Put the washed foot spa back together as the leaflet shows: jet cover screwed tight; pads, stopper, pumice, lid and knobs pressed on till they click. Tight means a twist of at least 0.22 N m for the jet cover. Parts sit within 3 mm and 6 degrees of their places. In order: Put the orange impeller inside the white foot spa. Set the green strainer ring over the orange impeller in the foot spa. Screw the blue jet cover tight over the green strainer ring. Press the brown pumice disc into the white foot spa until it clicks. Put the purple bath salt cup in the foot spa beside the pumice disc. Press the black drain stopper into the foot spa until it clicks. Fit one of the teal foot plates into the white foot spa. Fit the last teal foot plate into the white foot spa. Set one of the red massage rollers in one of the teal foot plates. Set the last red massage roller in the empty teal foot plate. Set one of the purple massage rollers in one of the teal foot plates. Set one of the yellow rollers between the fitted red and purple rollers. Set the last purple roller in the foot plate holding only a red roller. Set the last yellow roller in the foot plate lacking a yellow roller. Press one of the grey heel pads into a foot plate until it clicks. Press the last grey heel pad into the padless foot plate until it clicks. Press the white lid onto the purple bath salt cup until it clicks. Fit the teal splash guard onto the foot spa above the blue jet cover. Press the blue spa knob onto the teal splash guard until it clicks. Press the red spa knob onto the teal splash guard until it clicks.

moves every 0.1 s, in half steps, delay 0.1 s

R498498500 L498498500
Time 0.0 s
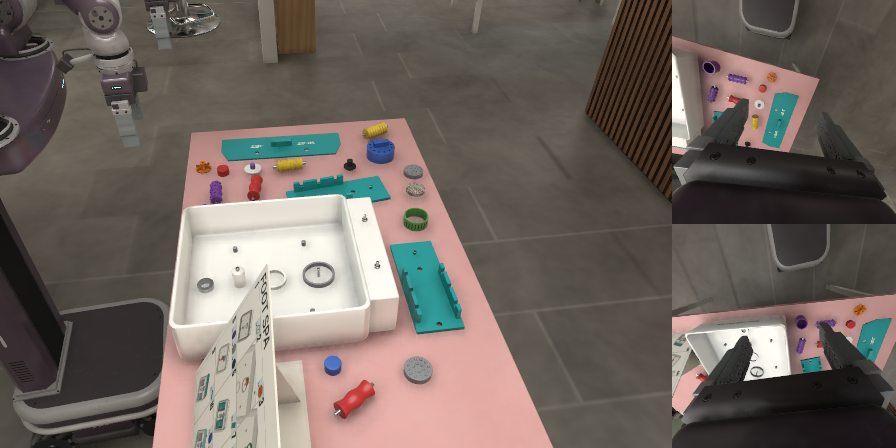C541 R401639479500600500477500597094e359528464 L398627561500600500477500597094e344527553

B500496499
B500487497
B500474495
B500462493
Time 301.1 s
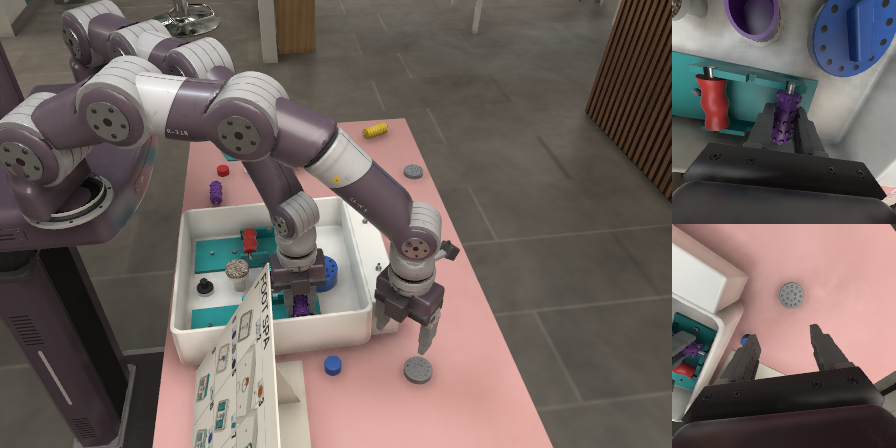C541 R528682391500600500580500440070e472584400 L483701421500600500599500517031e445595453

L498504502
L498504502
L498504504
L500504504
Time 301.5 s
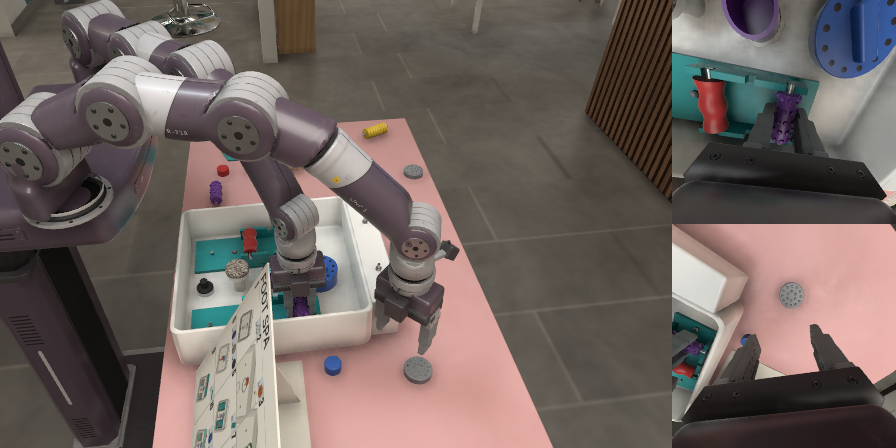C541 R528682391500600500580500440070e472584400 L483702421500600500599500517031e445596453

L500504502
L498504502
L498504502
hold
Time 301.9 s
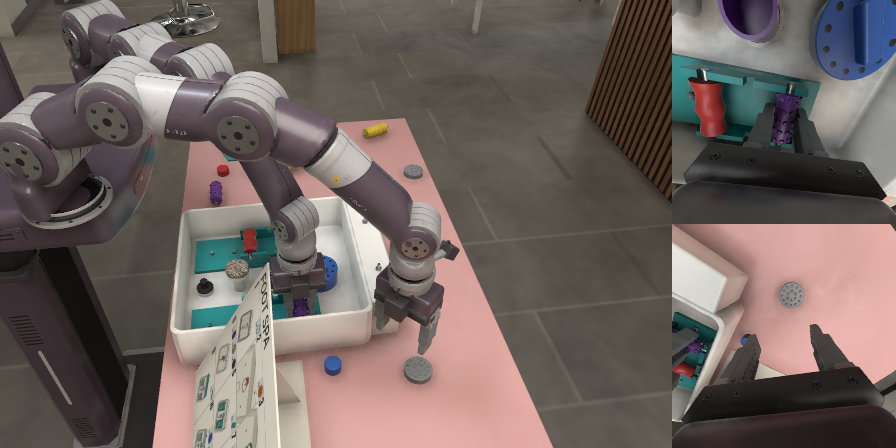C541 R528682391500600500580500440070e472584400 L483704421500600500599500517031e445598453

hold
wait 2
L498498500500500498515
L498496500500500498510
hold
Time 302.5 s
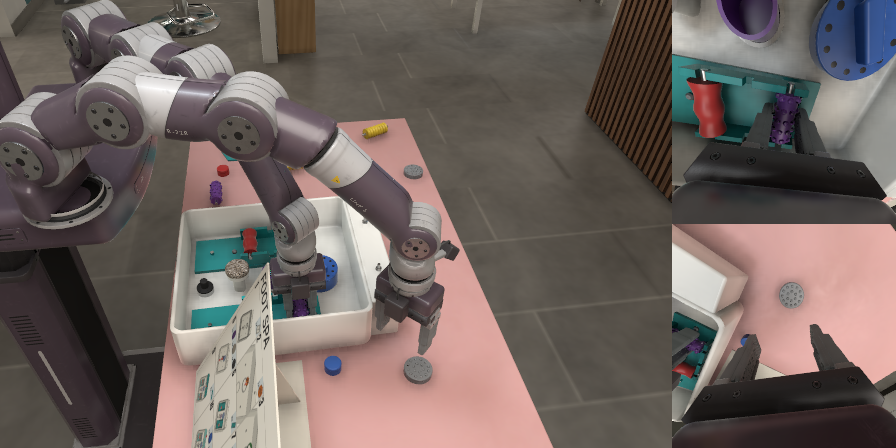C541 R528682391500600500580500440070e472584400 L483704421501600500599499517044e445597453

L498498502
hold
hold
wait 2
L498488504
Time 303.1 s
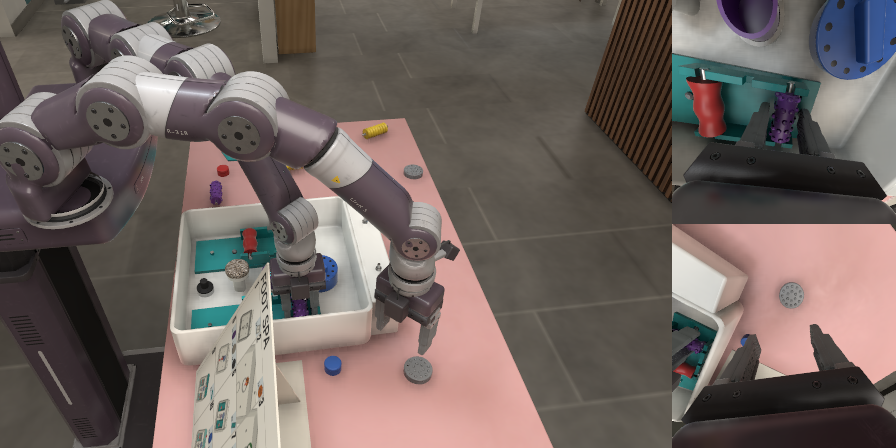C541 R528682391500600500580500440070e472584400 L483704421501600500599499517041e445597453

L498476504
L498456504500498502500
L496440508500496502500
L496430520500494500500
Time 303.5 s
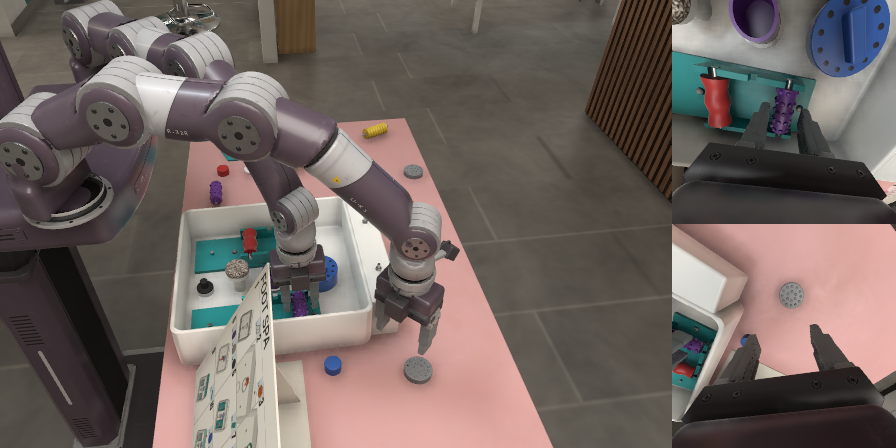C541 R528683391500600500580500440070e472584400 L483695422500600499598500519041e444589454

L491430534502488500500
L489438550502482502500
L489452562500478502500
L491468572500474502500
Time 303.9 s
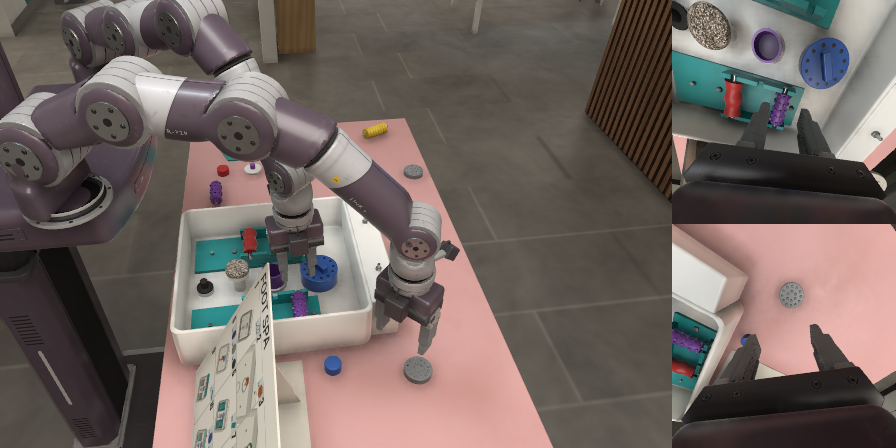C541 R528682391500600500580500440070e472584400 L481682432500600499595500530041e444573460

L490480580502470502505
L488490582502470500500
L488496582500470500500
L488498584500470500500
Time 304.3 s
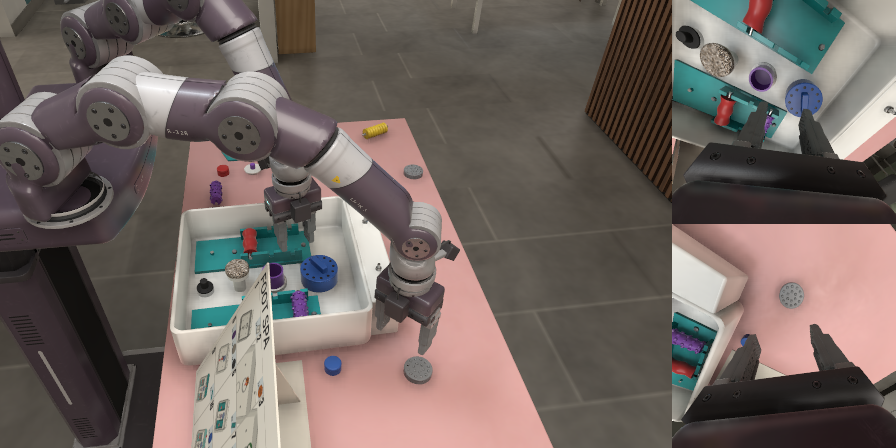C541 R528682391500600500580500440070e472584400 L479680449500600499586500551046e446564469

L488498584502470500500
L488500586502470502500
L488500588502470502500
L488500584502470500500
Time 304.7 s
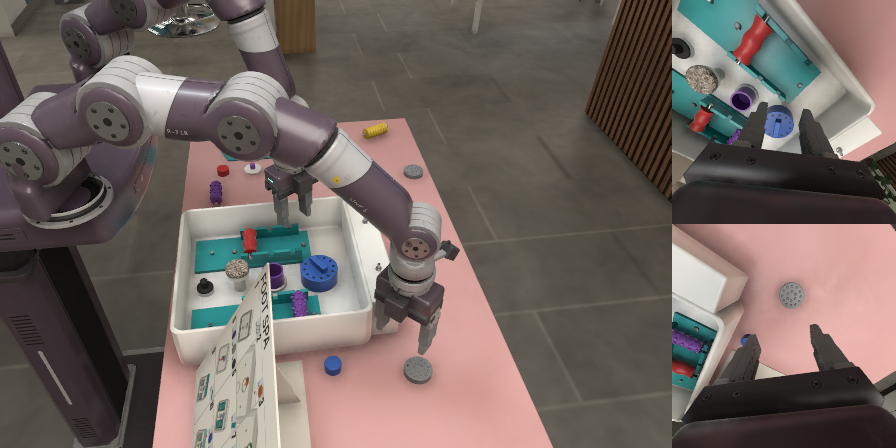C541 R528682391500600500580500440070e472584400 L477680468500600500572501570046e448560480

L488500582500470500500
L488500584500470500500
L488500584502470500500
L488500584502470500500
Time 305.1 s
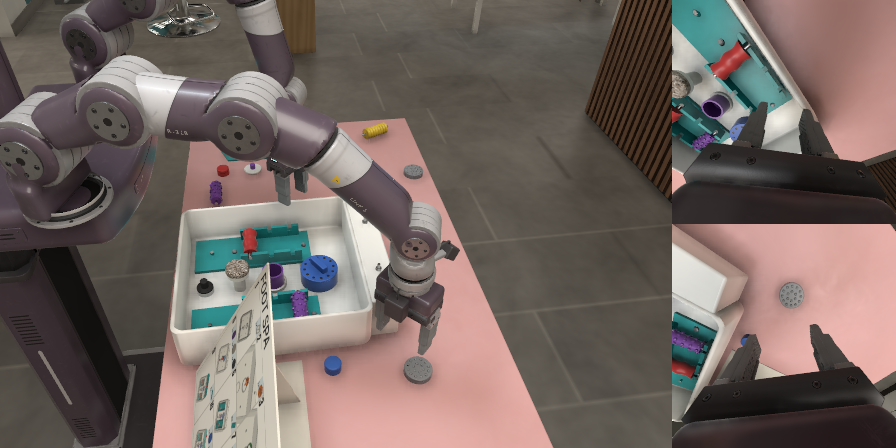C541 R528682391500600500580500440070e472584400 L475680486500600499554501584046e450558491

L492500586502470500500
L490502582502470500500
L488502578502470500500
L486502578500470500500
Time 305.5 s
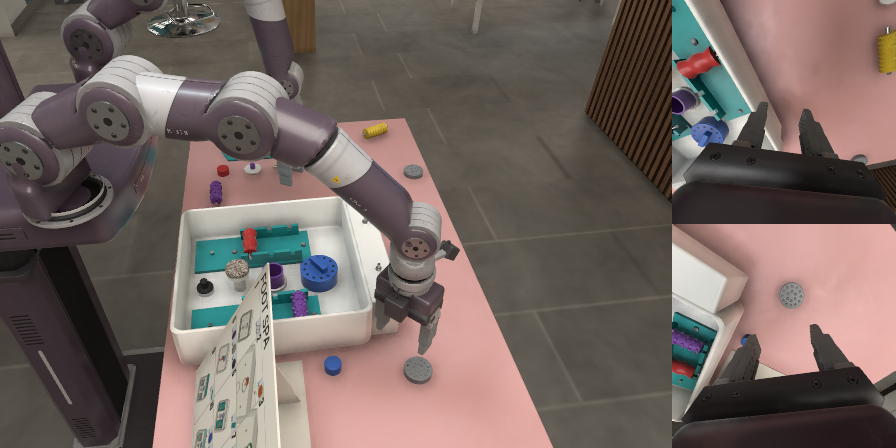C541 R528682391500600500580500440070e472584400 L473681504500600500533500594046e451557504

L486504582500470500500
L486508586502470500500
L488512588502472500500
L488516592502472500500
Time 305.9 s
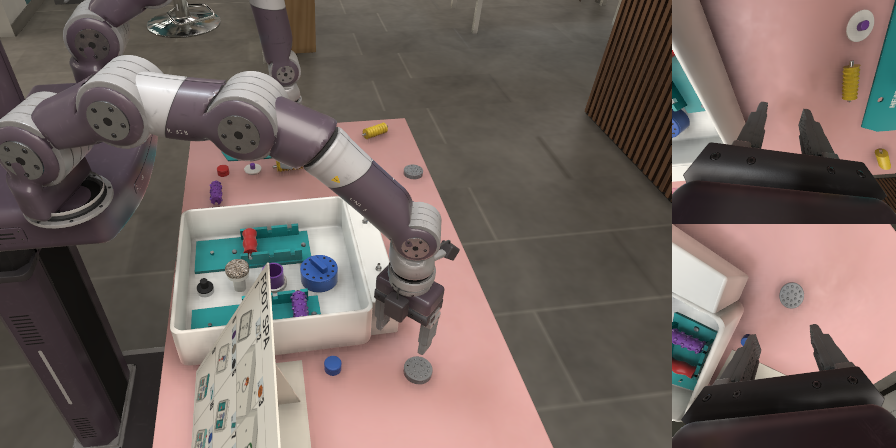C541 R528682391500600500580500440070e472584400 L471683522500600499511501599046e450559519

L488520592502472500500
L490522590502472500500
L492524586502472500500
L490534578502474500500
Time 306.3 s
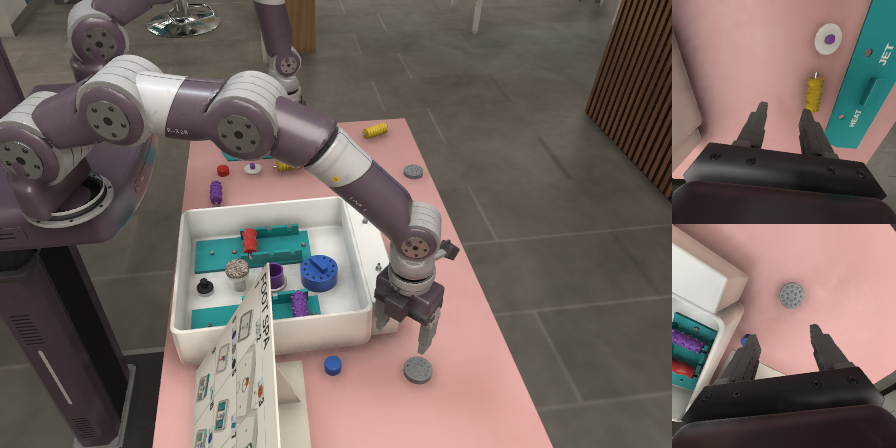C541 R528682391500600500580500440070e472584400 L469688542500600499489501599046e449564534

L491544564502480500500
L493548546502486498500
L495548528502492498500
L496538512
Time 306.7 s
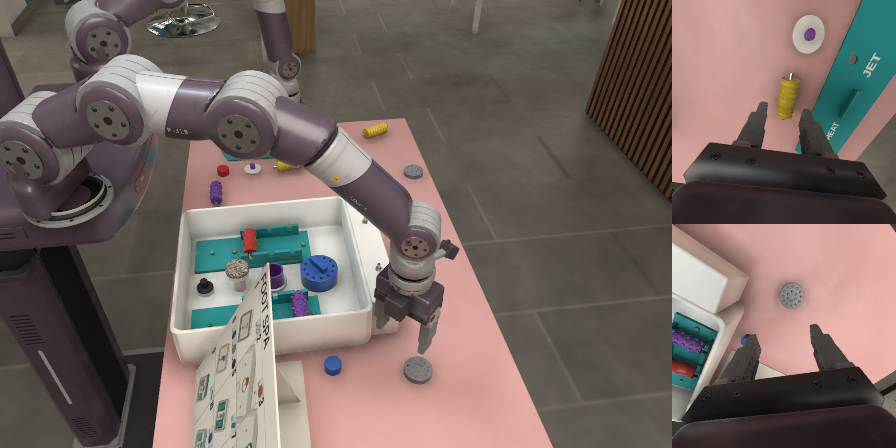C541 R528682391500600500580500440070e472584400 L467698552500600500478500598046e449574542

L496522502
L498510500
L498502498500500500500
hold
